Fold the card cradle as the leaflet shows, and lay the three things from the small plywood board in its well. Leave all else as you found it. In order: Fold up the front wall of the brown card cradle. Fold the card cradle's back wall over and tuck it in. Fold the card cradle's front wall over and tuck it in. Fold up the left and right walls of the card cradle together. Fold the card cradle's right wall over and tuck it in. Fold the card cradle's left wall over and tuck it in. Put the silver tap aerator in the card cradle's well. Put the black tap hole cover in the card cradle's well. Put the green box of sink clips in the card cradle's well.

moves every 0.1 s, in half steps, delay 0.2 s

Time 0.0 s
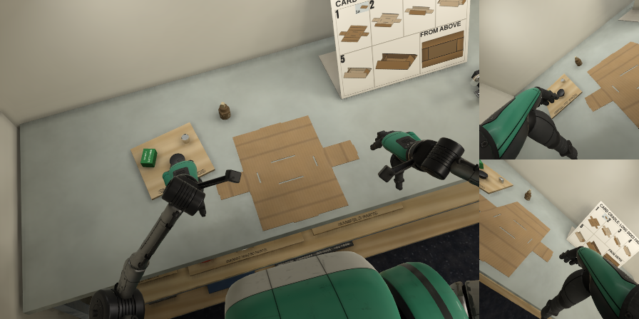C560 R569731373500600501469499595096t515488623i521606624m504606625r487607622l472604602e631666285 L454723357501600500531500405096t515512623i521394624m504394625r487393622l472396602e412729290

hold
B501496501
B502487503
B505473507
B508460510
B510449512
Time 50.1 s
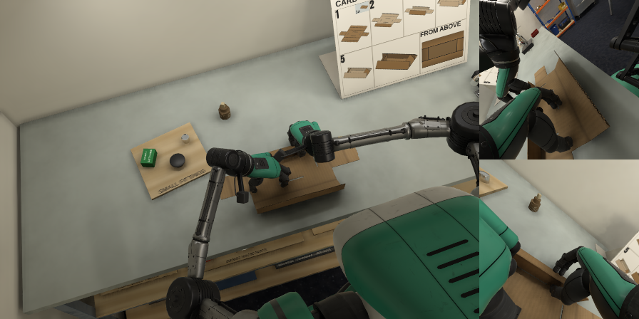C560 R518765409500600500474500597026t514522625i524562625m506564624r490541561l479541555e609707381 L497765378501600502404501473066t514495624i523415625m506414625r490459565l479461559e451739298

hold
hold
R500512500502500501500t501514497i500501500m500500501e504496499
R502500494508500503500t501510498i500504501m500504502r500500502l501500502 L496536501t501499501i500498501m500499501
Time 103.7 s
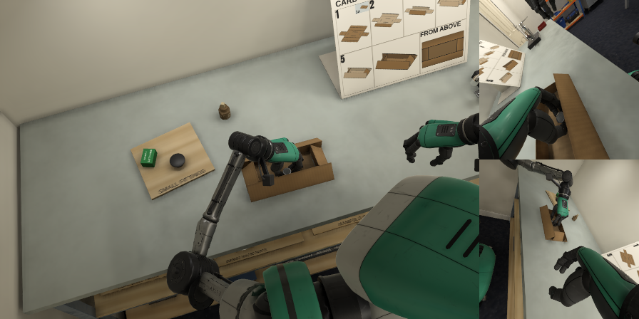C560 R592736378500600500409500541034t515523624i523571626m506572626r491540566l479539559e681695318 L509764388500600500406500465021t515471624i524434625m507435625r490457556l478459551e451739311

Lt500503500m500498500r500503503l501502505
Lr500502506
L500492500r500501504
L500478500l500500502
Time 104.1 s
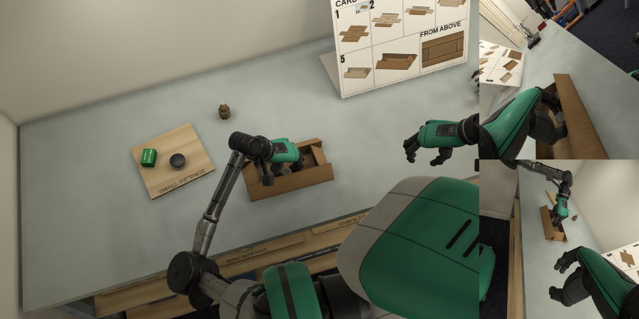C560 R592736378500600500409500541034t515523624i523571626m506572626r491540566l479539559e681695318 L509764388500600500406500465028t514474624i524431625m507432625r490460559l479461555e451739311

L500462500r500500502l500500502
L500448500
L492440500r500500502l501500502
L477436503500496500500r500500502
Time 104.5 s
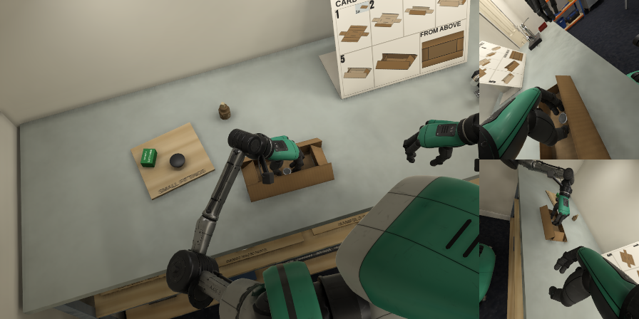C560 R592736378500600500409500541034t515523624i523571626m506572626r491540566l479539559e681695318 L509759388500600500406500465028t514475624i524431625m507432625r490460562l478461557e451738313

L449444506500490500500r500500502l500500502
L418460512499480499500r500500502
L391476516499474499500l500500501e463472469
L378482518500472500500
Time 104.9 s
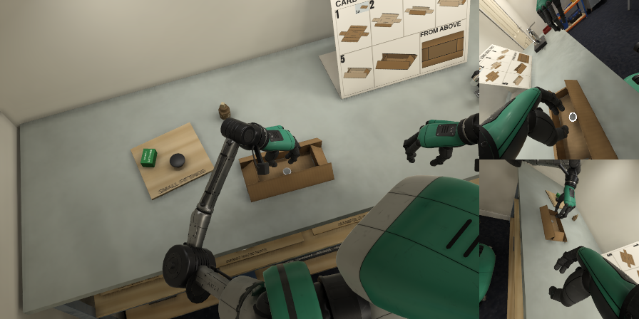C560 R593736378500600500409500541034t515523624i523571626m506572626r491540566l479539559e681695318 L500747389500600500409500459028t514475624i524431625m507432625r490460565l478461559e447733313

L374484519501472501500
L374488519500472500500
L374494519500472500500
L376498518500472500500
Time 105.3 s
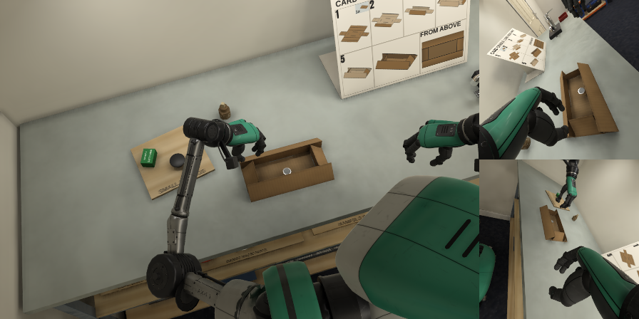C560 R592736378500600500409500541034t515523624i523571626m506572626r491540566l479539559e681696318 L479744393500600500417500443028t514475624i524431625m507432625r490460566l479461560e441728307

L374502516501474501500
L373504518501472501500
L374506519500472503500
L376506518499472501500
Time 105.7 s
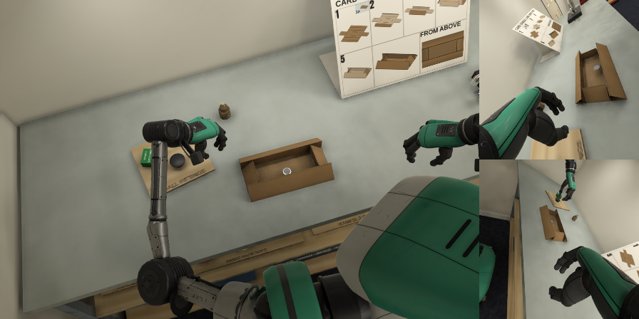C560 R592736378500600500409500541034t515523624i523571626m506572626r491540566l479539559e681696318 L453744397501600500430501429028t514475624i524431625m507432625r490460566l479461560e438724305

L404504515500478500500
L449502509
hold
L501500499500500503500
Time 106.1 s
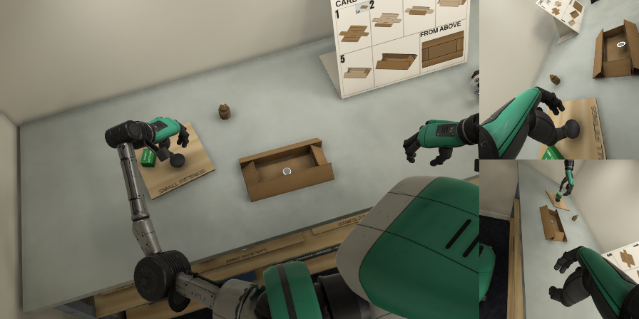C560 R592736378500600500409500541034t515523624i523571626m506572626r491540566l479539559e681696318 L431745401501600500443501418028t514475624i524431625m507432625r490460566l479461560e438721308

L501500499
L500504500t501503500i500497500m500497501
L500528500t501509500i500491500m500491501
L500554500t500514500i500486500m500486500
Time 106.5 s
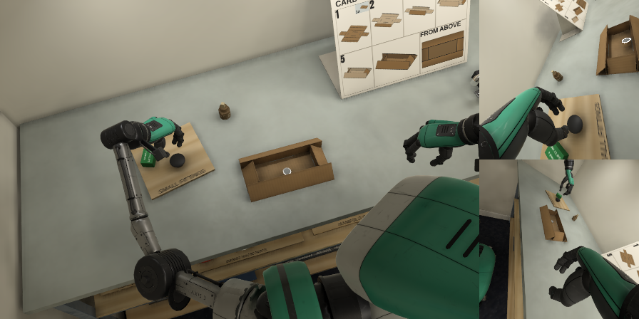C560 R592736378500600500409500541034t515523624i523571626m506572626r491540566l479539559e681696318 L431745401500600500443500418029t514475624i524431625m507432625r490460566l479461560e438721307

L500568500t500513500i500487500m500487500
L500562500
L500550500
L500536500
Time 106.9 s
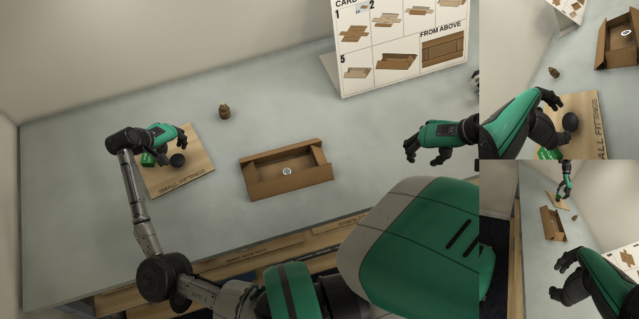C560 R592736378500600500409500541034t515523624i523571626m506572626r491540566l479539559e681696318 L431756401500600500443500418057t515489624i524417625m507417625r490460566l479461560e439725306

L500520500
hold
hold
hold
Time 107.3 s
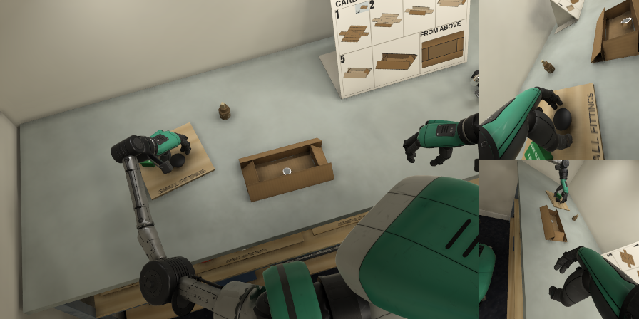C560 R592736378500600500409500541034t515523624i523571626m506572626r491540566l479539559e681696318 L430762401500600500443500418061t515491624i524415625m507416625r490460566l479461560e440727305

Lt500493500i499506500m500506500
Lt500488500i499511500m500511500
Lt500487500i500512500m500512500
Lt500489500i500512500m500512500
Lt500501500i500503500m500503500
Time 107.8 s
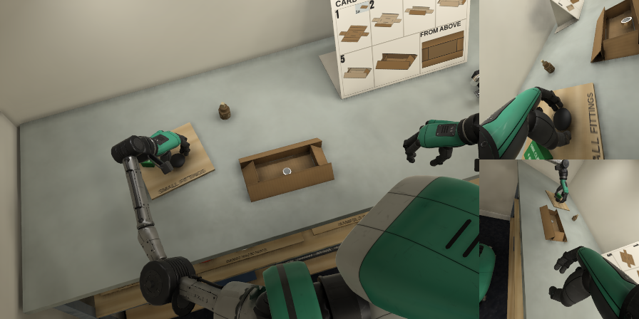C560 R592736378500600500409500541034t515523624i523571626m506572626r491540566l479539559e681696318 L430762401500600500443500418042t515482624i524425626m507425626r490460566l479461560e440727305

Lt501494498m500502498r500500499l500500499
Lt501486497i499503499m499504498r500500497l501500497
Lt502481496i499506498m499506497
L500492500t501484497i499508498r500500497l501499497
